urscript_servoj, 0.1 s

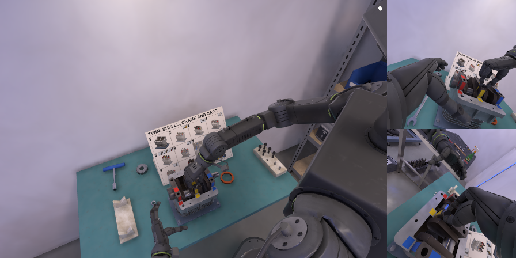R joints 46 22 -78 94 50 -50 -1, 433 64 225, 0 0 -100, 34 94 0, 7, tips 13 26 105, 13 52 106, 5 38 58, -8 34 52, -18 34 47. L joints 37 63 -97 89 56 42 66, 416 206 227, 13 -92 -36, -98 -7 -20, 81, tips 12 25 95, 18 -104 95, 3 -104 96, -10 -104 93, -24 -101 75. Torso joints 937. Base. Camera 137 363 976, 48 -50 -72, -75 -66 -4
servoj([0.8011, 0.3759, -1.3574, 1.6472, 0.8705, -0.8738, -0.0203]) # right
rq_move(234) # right
set_thumb([0.013, 0.026, 0.105]) # right
set_index([0.013, 0.052, 0.106]) # right
set_middle([0.005, 0.038, 0.058]) # right
set_ring([-0.008, 0.034, 0.052]) # right
set_little([-0.018, 0.034, 0.047]) # right
servoj([0.6382, 1.0929, -1.6996, 1.5609, 0.9809, 0.7400, 1.1603]) # left
rq_move(0) # left
set_thumb([0.012, 0.025, 0.095]) # left
set_index([0.018, -0.104, 0.095]) # left
set_middle([0.003, -0.104, 0.096]) # left
set_ring([-0.010, -0.104, 0.093]) # left
set_little([-0.024, -0.101, 0.075]) # left
set_torso([0.937])
set_base([0.000, 0.000, 0.0000])

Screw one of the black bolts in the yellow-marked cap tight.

servoj([0.8011, 0.3752, -1.3573, 1.6464, 0.8703, -0.8739, -0.0201]) # right
rq_move(225) # right
set_thumb([0.008, 0.024, 0.105]) # right
set_index([0.018, 0.053, 0.106]) # right
set_middle([0.005, 0.038, 0.057]) # right
servoj([0.6383, 1.0926, -1.6997, 1.5598, 0.9805, 0.7405, 1.1611]) # left
set_thumb([0.013, 0.026, 0.094]) # left
set_middle([0.004, -0.105, 0.096]) # left
set_little([-0.024, -0.100, 0.076]) # left
set_base([0.000, 0.000, 0.0001])
